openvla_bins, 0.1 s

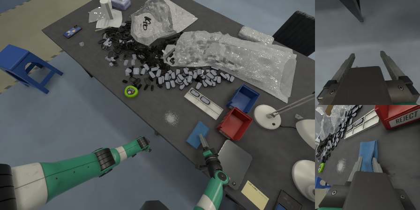R 271 199 739, -1 -54 84, 61 66 43, 30. L -86 298 889, 0 36 93, 76 61 -24, 80. Base. Camera 1542, 0 -36 -93

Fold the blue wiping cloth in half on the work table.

132 130 124 128 128 128 96 128 128 128 128 128 128 255 128 128 128
